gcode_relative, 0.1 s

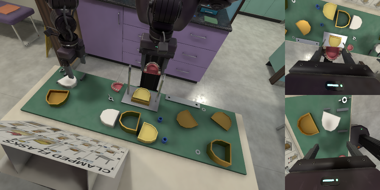R 435 -304 992, 0 0 -100, -100 0 0, 94. L 448 26 1108, 0 0 -100, 12 -99 0, 63. Base. Camera 873 47 1466, -63 -6 -77, -24 96 12

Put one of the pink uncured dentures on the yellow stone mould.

T1 G91 G1 X0.3 Y-19.0 Z-14.3 A0.2 B0.1 C-6.0 S93.7
T2 G91 G1 X-4.9 Y-6.4 Z-24.8 A-0.1 B-0.1 C-1.8 S49.0
